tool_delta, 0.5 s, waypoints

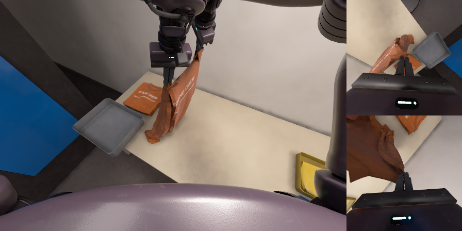R 108 286 570, 4 92 40, -30 -37 88, 2. L -26 283 346, -13 99 7, -98 -12 -17, 2. Base. Head 0 55. Camera 842, -2 82 57, 100 2 0

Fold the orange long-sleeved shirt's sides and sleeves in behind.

R514507499500498499498 L496515502501501500499 B501504501 E500500
